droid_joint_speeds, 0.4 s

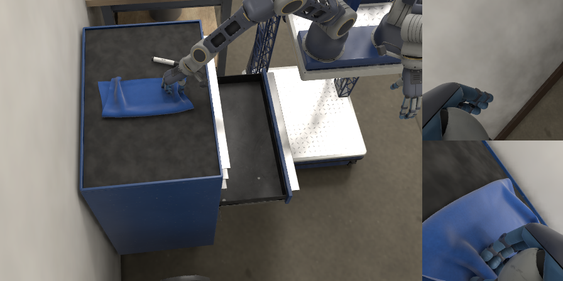R joints 61 42 -19 102 61 3 -43, 343 -712 404, 0 0 -100, 3 -100 0, 21, tips 12 19 104, 18 53 105, 4 54 105, -11 53 103. L joints -33 3 -1 108 -30 40 50, 617 -73 663, 0 0 -100, -100 0 0, 81, tips 13 10 103, 18 -89 104, 3 -89 105, -11 -90 102. Torso joints 606. Camera 1254 -731 1745, -46 8 -88, 12 99 3

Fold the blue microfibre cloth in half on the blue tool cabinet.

[-0.04, 0.03, -0.05, -0.04, 0.00, 0.04, 0.02, 0.99, 0.000, 0.008, 0.000, 0.000, -0.015, 0.001, 0.000, -0.013, 0.001, 0.000, -0.018, -0.001, 0.00, 0.00, 0.00, 0.00, 0.00, 0.00, 0.00, 0.00, 0.000, 0.000, 0.000, 0.000, 0.000, 0.000, 0.000, 0.000, 0.000, 0.000, 0.000, 0.000, 0.000]
